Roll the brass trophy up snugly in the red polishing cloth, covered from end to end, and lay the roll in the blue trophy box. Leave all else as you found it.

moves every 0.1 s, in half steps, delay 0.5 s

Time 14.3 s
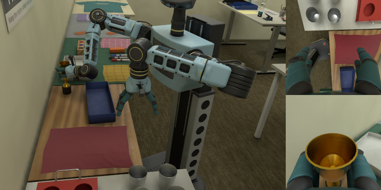C530 R394662579418526552553500584011t519483631i519510631m481506631r481491631e445595606 L501630441500600500401500487111t519566631i519434631m481434631r481566631e573586420

Rt500518489i500471481m500470478r500530480
Rt500515492i500477485m500470478r500530480
Rt500513494i500478487r500530480
Rt500508498i500486493m500477486r500523487
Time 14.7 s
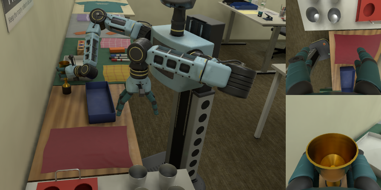C530 R394662579418526552553500584004t519488631i519508631m481505631r481492631e445595606 L501630441500600500401500487111t519566631i519434631m481434631r481566631e573586420

Rt500507498i500487494m500478486
hold
Ri500486493
hold
R505496498 Lt500488500i500512500m500512500r500488500
R508488493496502498500 L501500503
R511474483493504496500 L499502502t500489500i500511500m500511500r500489500
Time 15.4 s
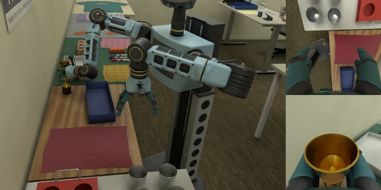C530 R394662579418526552553500585000t519492629i519504629m481503630r481493630e445595606 L501630441500600500401500487111t519566631i519434631m481434631r481566631e573586420

R517456473489508492500 L498504504t500489499i500510499m500510499r500490499
R524444460485510490500 L496508503t500489500i500511500m500511500r500489500
R532440449480512487500t500510496i500483491m500475483r500526484 L496510503t500489500i500511500m500511500r500489500
R539448435476516485500t500511495i500481489m500472480r500529481 L495512502t500488500i500512500m500512500r500488500
R547462421471518482500t500513494i500478487m500470478r500531479 L492512502t500488500i500511500m500511500r500489500
R554476404467522480500m500470477 L489514503t500488500i500511500m500511500r500489500
